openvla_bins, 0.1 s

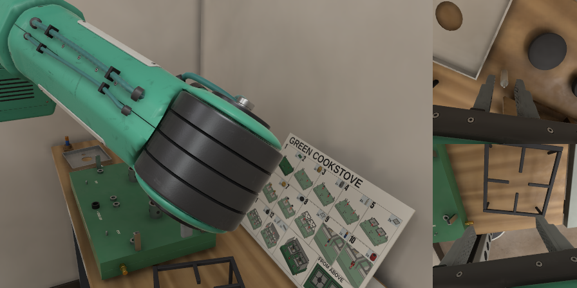R -79 140 793, -2 91 42, 48 38 -79, 90. L -74 9 1555, -3 91 42, 69 32 -65, 30. Base. Camera 717, 3 -91 -42

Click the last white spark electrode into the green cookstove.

128 128 128 128 128 128 209 128 131 129 128 128 128 69 128 128 128
